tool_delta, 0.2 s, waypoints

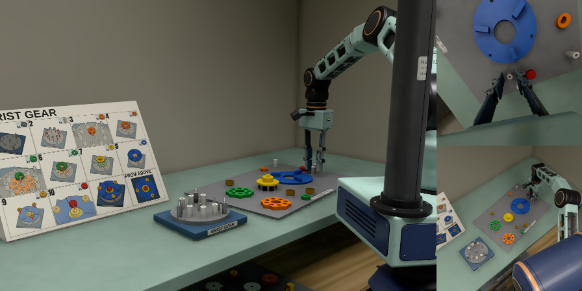R 314 344 1419, 0 100 0, -66 0 75, 30. Base. Camera 386, 0 19 98, 100 0 0

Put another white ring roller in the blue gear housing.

R501501502500500500500 B500500500
